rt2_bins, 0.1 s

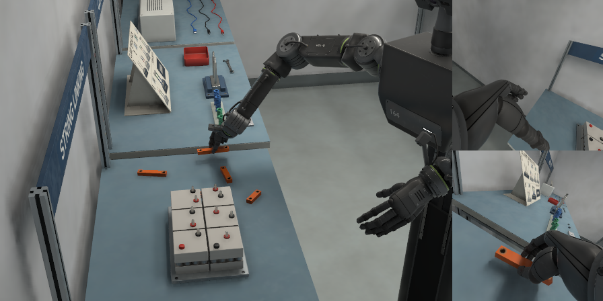R 365 -653 44, 29 -17 -94, -37 -93 5, 14, tips 13 26 104, 20 53 105, 6 53 105, -8 34 50, -18 34 45. L 507 251 396, 31 -71 -64, -89 -44 6, 81, tips 13 10 103, 18 -89 104, 3 -89 105, -11 -90 102, -24 -88 86. Base. Camera 1248 937 1112, -44 -74 -51, -86 52 -2

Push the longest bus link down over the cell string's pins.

0 128 128 128 128 128 128 255 128 127 128 127 129 128 129 129 128 128 129 127 128 129 128 128 128 128 128 128 128 0 128 128 128 128 128 128 128 128 128 128 128 128 128 128 128 128 128 128
